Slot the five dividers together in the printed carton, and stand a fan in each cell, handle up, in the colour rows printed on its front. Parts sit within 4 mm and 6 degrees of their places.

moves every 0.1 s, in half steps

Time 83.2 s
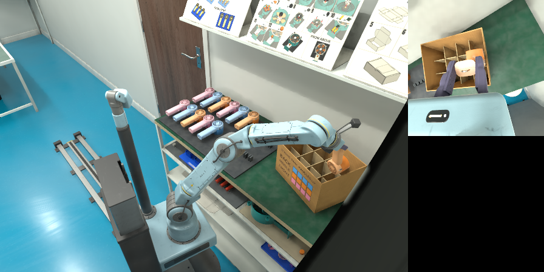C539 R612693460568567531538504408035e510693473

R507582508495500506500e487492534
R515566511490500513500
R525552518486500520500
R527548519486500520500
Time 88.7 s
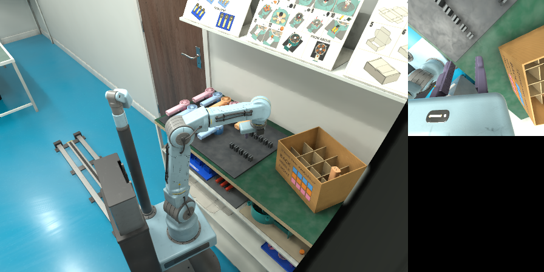C539 R543721522502594535599494512041e463676479

R399518582482440496500
R403520579484442493500
R402522576484442491500
R400524576483440488500
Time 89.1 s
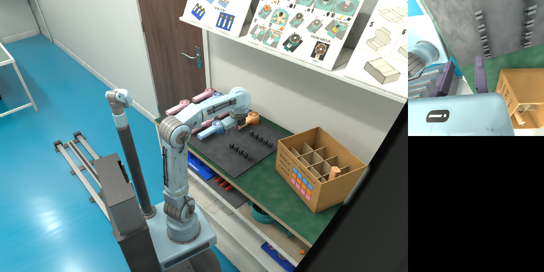C539 R518726542493598519580494560041e459676480

R402524576485440484500
R404528575486442483500
R407528574489444482500
R406528576492442479500
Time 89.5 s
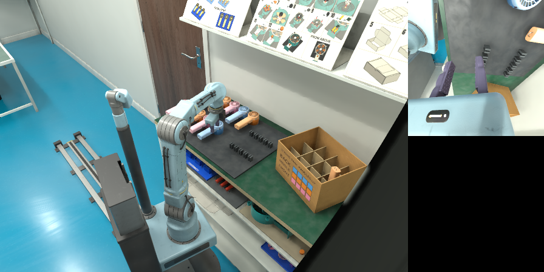C539 R497732559501600506544494590041e457676484

R404528577495442476500
R404526577496444474500
R407528579498444475500
R409530580501444474500
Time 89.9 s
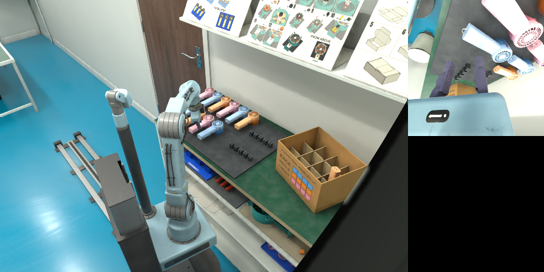C539 R475738576518598507500493600041e455677492

R414530579501444474500
R409530584503444473500e475514559
R414530579505446474500
R417526572504450476500
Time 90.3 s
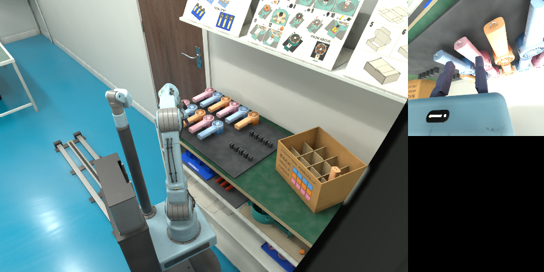C539 R455745594532593520457496590041e451680505

R439520558505460480500
R457514542504472486500
R479506521502486495500
hold
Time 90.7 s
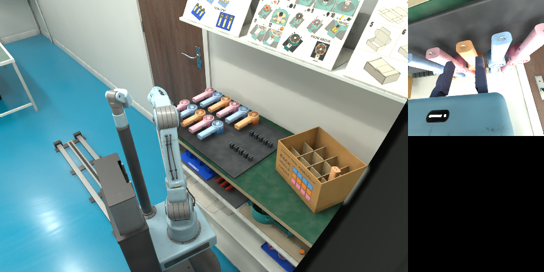C539 R445748603536588529438500578041e447683512

R502500501
hold
hold
hold
R501500498
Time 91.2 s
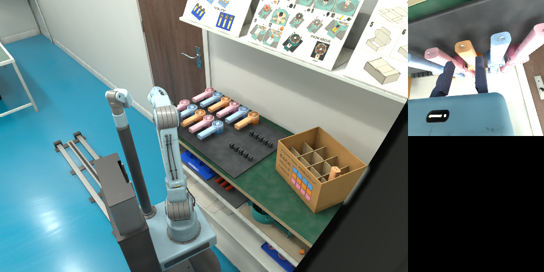C539 R445748604536588529438500578041e447683512

hold
R501500498
hold
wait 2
R504514502510500487511
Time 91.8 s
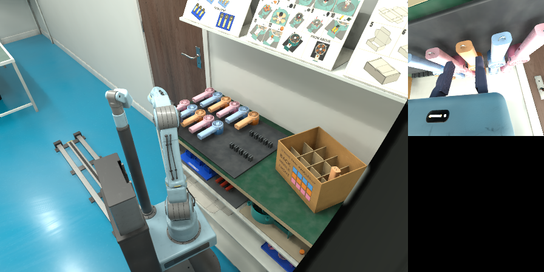C539 R445748603536588529438500578041e448683512

R506526505520500474500
R508532506526500468500
R510530507526500468500
R509528504522500470500
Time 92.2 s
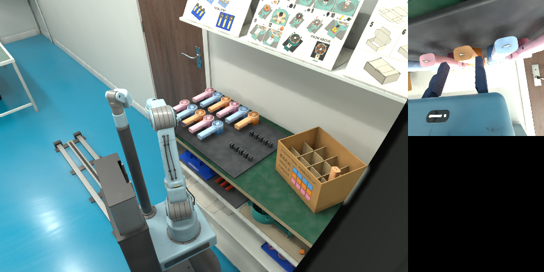C539 R447754604552575541438500578052e443683512

R511526505517500477500
R515520505510500487500
R517516506504500495500
R512510503
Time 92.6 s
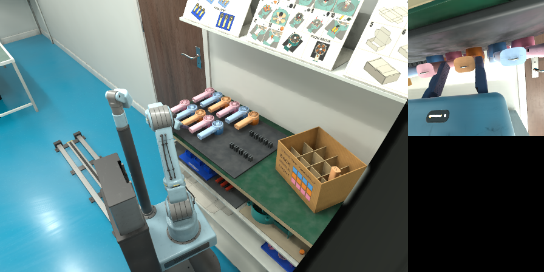C539 R450759605561562549437500578052e441685515

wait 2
R500500500
hold
R500500500500500500460
R500500500500500500460
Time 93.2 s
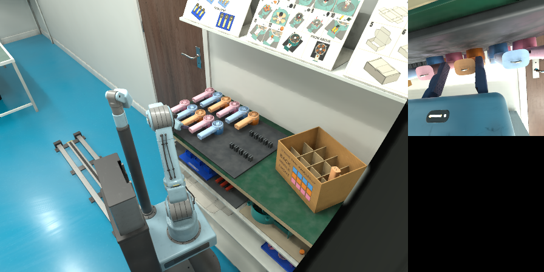C539 R451760606561562549438500578052e441685515

R500500500500500500460
R500500500500500500460
R500500500500500500464
hold
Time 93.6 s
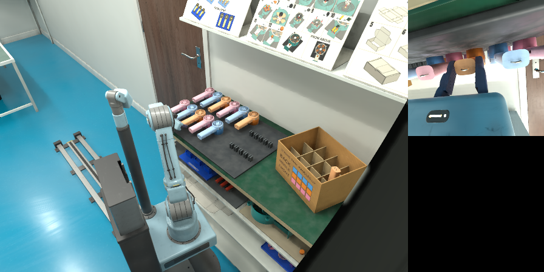C539 R451760606561562549438500578035e441685515

hold
hold
R503470503491500511500
R506436507480500524500
R508418506475500531500
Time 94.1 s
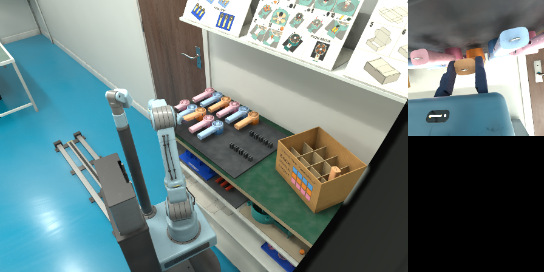C539 R452751607554573542438501578035e444684513

R509410509474498532500
R512410508474500534500
R515410507474502534500
R515412507474504532500
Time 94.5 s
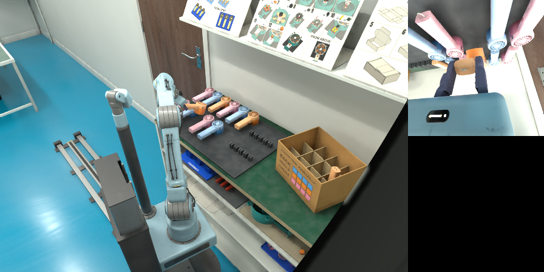C539 R454731608532591525438500579035e450684513

R519416487477514536500
R527422460479530541500
R532436438484544541500
R532456424488552536500
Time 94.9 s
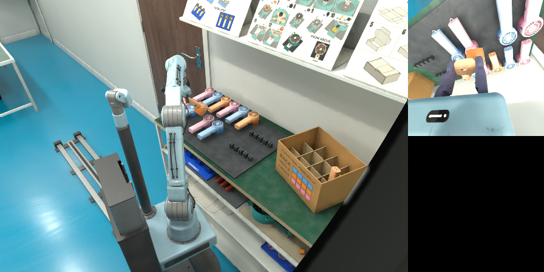C539 R460715598506599508461495592035e455685516

R533466418490556531500
R537466418491558529500
R544464421493560530500
R549462426496558529500
